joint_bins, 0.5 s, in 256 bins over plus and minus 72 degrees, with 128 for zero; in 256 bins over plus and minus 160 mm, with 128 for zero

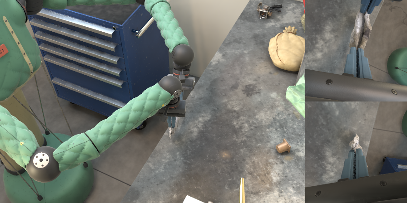R joints 72 14 -76 83 71 -97 134, 831 106 89, 0 -1 -100, -93 -37 0, 2. L joints 65 52 -70 101 91 -65 -33, 810 203 92, 12 -52 -85, -97 -24 0, 3. Torso joints 706. Camera 1302 -731 1310, -37 56 -75, 87 48 -7

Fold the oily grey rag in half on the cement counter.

128 128 128 128 128 128 128 0 128 128 128 128 128 128 128 11 128
